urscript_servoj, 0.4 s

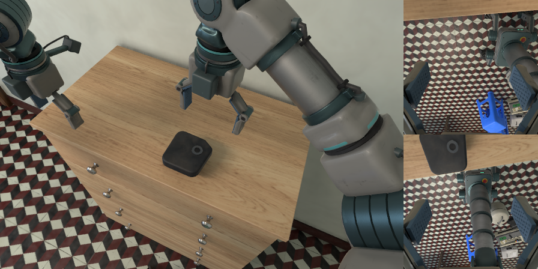R joints 93 4 -64 83 89 -115 80, 450 67 266, 0 -1 -100, 0 -100 1, 96. L joints 53 73 -30 128 -84 115 -129, 337 371 187, 0 -1 -100, 0 -100 1, 96. Torso joints 445. Base. Camera 176 -50 614, 53 26 -80, 51 -86 6
servoj([1.6211, 0.0653, -1.1257, 1.4562, 1.5594, -2.0152, 1.3977]) # right
rq_move(0) # right
servoj([0.9299, 1.2756, -0.5236, 2.2338, -1.4576, 2.0110, -2.2540]) # left
rq_move(0) # left
set_torso([0.445])
set_base([0.000, 0.000, 0.0000])

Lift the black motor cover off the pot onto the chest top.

servoj([1.6235, 0.0547, -1.1282, 1.4450, 1.5578, -2.0145, 1.3970]) # right
servoj([0.9211, 1.2867, -0.5213, 2.2294, -1.4595, 2.0018, -2.2686]) # left
set_base([0.000, -0.001, 0.0005])
